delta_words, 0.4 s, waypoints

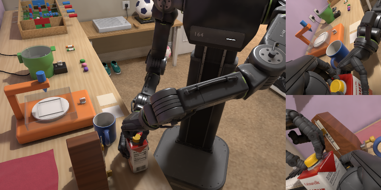R -11 568 461, 38 20 -90, -92 0 -39, 49, tips 13 9 105, 18 70 105, 4 71 105, -11 71 102, -23 70 91. L -12 508 460, 0 100 0, 83 0 -56, 19, tips 13 -23 104, 20 -55 105, 4 -54 106, -8 -35 48, -18 -35 43. Camera 644, 1 60 80, 100 -1 0

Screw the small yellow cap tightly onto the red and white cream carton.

R right 0 tipaway 0 close 15t503535491i499480497m500488498r500497500l500499500 L right 0 ccw 18 open 5t501503500i500497500m499497500r500501500l500501501
